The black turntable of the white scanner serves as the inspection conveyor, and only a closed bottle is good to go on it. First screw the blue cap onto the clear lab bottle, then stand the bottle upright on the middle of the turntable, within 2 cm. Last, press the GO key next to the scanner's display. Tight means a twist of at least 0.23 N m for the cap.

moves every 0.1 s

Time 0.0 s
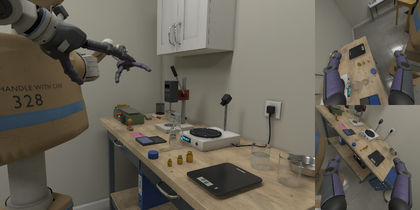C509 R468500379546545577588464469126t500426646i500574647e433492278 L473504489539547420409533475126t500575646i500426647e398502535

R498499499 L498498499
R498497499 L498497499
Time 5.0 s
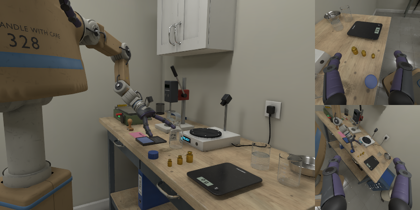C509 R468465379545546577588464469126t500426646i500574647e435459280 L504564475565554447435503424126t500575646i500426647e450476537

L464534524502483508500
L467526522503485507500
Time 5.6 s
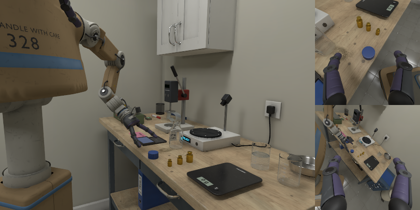C509 R468465379545546577588464469126t500426646i500574647e435459280 L489577486568564465455500411126t500575646i500426647e443484537

hold
L498499499
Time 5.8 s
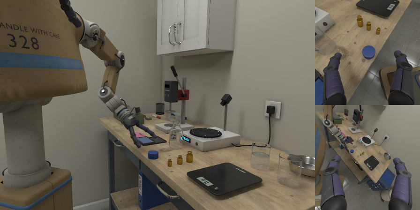C509 R468465379545546577588464469126t500426646i500574647e435459280 L489577486568564465455500411126t500575646i500426647e443484537

hold
hold
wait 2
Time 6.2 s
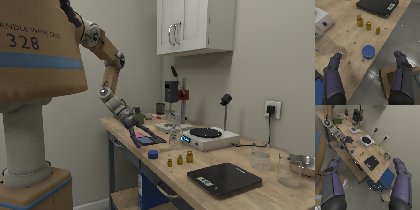C509 R468465380545546577588464469126t500426646i500574647e435459280 L489577486568564465455500411126t500575646i500426647e443485537

L498497499
hold
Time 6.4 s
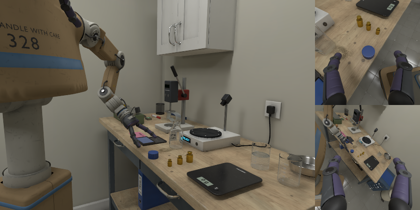C509 R468465380545546577588464469126t500426646i500574647e435459280 L489577486568564465455500411126t500575646i500426647e443484537

L498497499
hold
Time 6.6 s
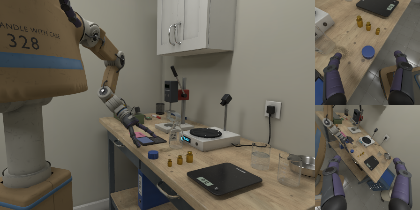C509 R468465379545546577588464469126t500426646i500574647e435459280 L488577486568564465455500411126t500575646i500426647e443484537

hold
L503508496t500495500i500506500
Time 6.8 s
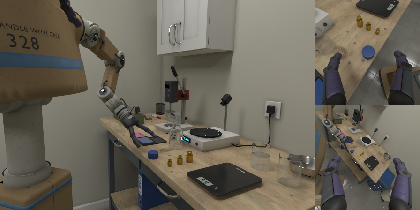C509 R468465379545546577588464469126t500426646i500574647e435459280 L489577486568564465455500411126t500574646i500426647e443484537

L508518493t500488500i500512500
L510523492t500488500i500512500
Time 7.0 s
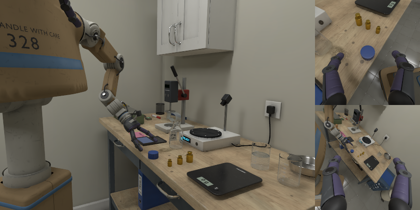C509 R468465379545546577588464469126t500426646i500574647e435459280 L491582484569564465455500411115t500566646i500435647e442488536

L510523493t500490500i500511500
L509521494t500493500i500511500
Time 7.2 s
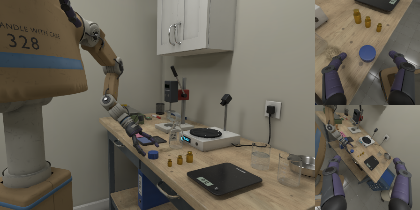C509 R468465379545546577588464469126t500426646i500574647e435459280 L493587483569564465455500411103t500561646i500440647e441493534

L507517495t500495500i500511500
L504510496t500495500i500511500
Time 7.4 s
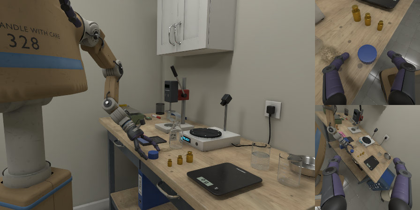C509 R468465379545546577588464469126t500426646i500574647e435459280 L495591482569564465455500411093t500557646i500447647e441497532

L501504498t500494500i500511500
Lt500493500i500511500
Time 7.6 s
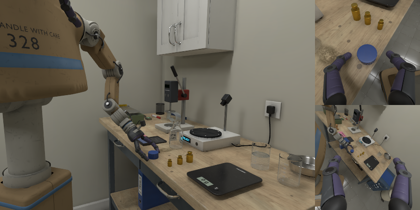C509 R468465379545546577588464469126t500426646i500574647e435459280 L495592482568564465455500411083t500554646i500453647e441498531

Lt500492500i500511500
Lt500492500i500512500
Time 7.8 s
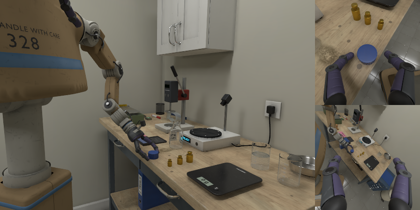C509 R468465379546546577588464469126t500426646i500574647e435459280 L495592482568564465455500411072t500549646i500460647e441498531

Lt500492500i500512500
Lt500492500i500512500
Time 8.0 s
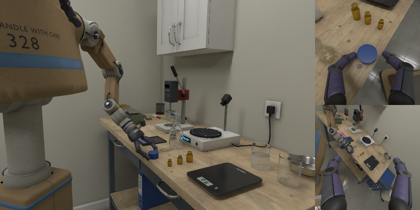C509 R468465379546546577588464469126t500426646i500574647e435459280 L495592482568564465455500411060t500544646i500467647e441498531

Lt500492500i500512500
Lt500489500i500507500
